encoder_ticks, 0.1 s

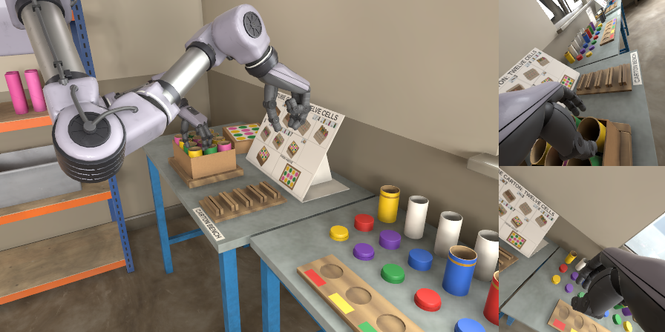R joints -2 44 131 32 -83 28, 445 -378 1135, 1 0 -100, 100 -1 1, 22, tips 15 28 124, 22 65 125, 5 65 125, -11 40 66, -27 37 60. L joints -3 -2 107 28 -81 -51, 421 168 918, 0 -3 -100, -62 78 -2, 55, tips 15 -11 124, 24 -82 126, 5 -82 126, -11 -41 65, -27 -38 58. Torso joints 618. Base. Camera 36 -1027 1374, 41 82 -40, 89 -46 -4
2020,2551,3541,2418,1101,2369,22,15,28,124,22,65,125,5,65,125,-11,40,66,-27,37,60,2019,2023,3261,2369,1132,1472,55,15,-11,124,24,-82,126,5,-82,126,-11,-41,65,-27,-38,58,618,0,0,2048

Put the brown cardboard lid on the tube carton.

2104,2379,3517,2263,962,2255,37,15,19,124,23,74,125,5,74,125,-11,40,66,-27,38,59,2058,2008,3305,2372,1064,1639,55,15,-12,124,23,-82,126,5,-82,126,-12,-41,65,-27,-38,59,618,0,0,2048
